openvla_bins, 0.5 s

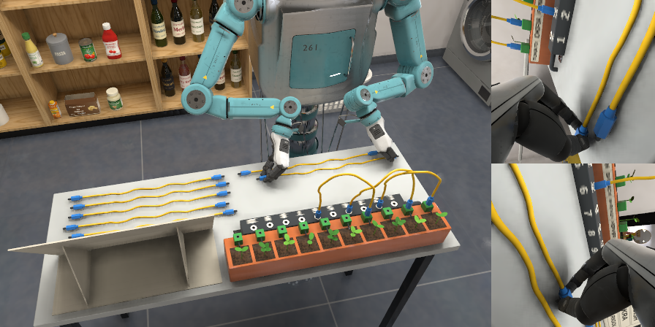R 62 40 1304, -54 67 50, 21 69 -69, 1, tips 13 36 123, 16 59 125, 6 44 69. L 470 -24 1357, 58 51 64, -17 -69 70, 2, tips 14 -34 124, 17 -58 126, 6 -43 68. Base. Camera 987, -1 -69 -72

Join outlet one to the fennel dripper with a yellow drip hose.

131 116 116 128 128 128 1 127 118 135 126 137 136 128 128 124 127 118 115 128 128 128 0 127 131 130 127 125 130 128 128 125 128 128 128
